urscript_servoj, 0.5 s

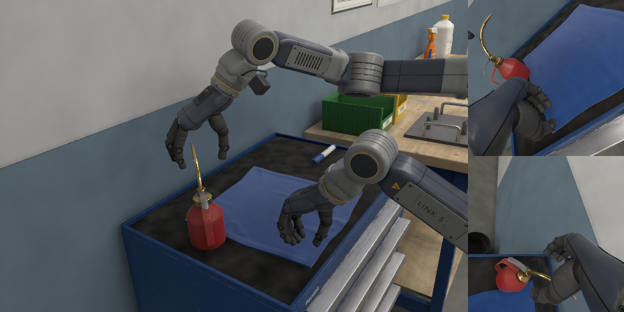R joints 30 91 -66 54 62 -75 8, 701 -254 204, 2 -14 -99, 98 17 0, 64, tips 15 7 124, 21 86 126, 4 87 125, -12 87 122, -27 88 110. L joints -36 48 -4 72 8 -83 -6, 512 -167 50, 0 0 -100, -68 73 0, 20, tips 15 -30 124, 21 -64 126, 4 -64 125, -12 -65 122, -28 -67 109. Torso joints 647. Camera 707 439 515, -9 -91 -41, -99 13 -6
servoj([0.5315, 1.5924, -1.1448, 0.9417, 1.0891, -1.3110, 0.1372]) # right
rq_move(84) # right
set_thumb([0.015, 0.007, 0.124]) # right
set_index([0.021, 0.086, 0.126]) # right
set_middle([0.004, 0.087, 0.125]) # right
set_ring([-0.012, 0.087, 0.122]) # right
set_little([-0.027, 0.088, 0.110]) # right
servoj([-0.6248, 0.8371, -0.0617, 1.2571, 0.1315, -1.4487, -0.1094]) # left
rq_move(203) # left
set_thumb([0.015, -0.030, 0.124]) # left
set_index([0.021, -0.064, 0.126]) # left
set_middle([0.004, -0.064, 0.125]) # left
set_ring([-0.012, -0.065, 0.122]) # left
set_little([-0.028, -0.067, 0.109]) # left
set_torso([0.647])

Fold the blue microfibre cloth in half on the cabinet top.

rq_move(83) # right
set_index([0.021, 0.087, 0.126]) # right
set_little([-0.027, 0.089, 0.110]) # right
servoj([-0.6189, 0.7817, -0.0636, 1.2354, 0.1387, -1.3742, -0.1303]) # left
set_thumb([0.015, -0.030, 0.125]) # left
set_index([0.021, -0.064, 0.125]) # left
set_ring([-0.013, -0.064, 0.122]) # left
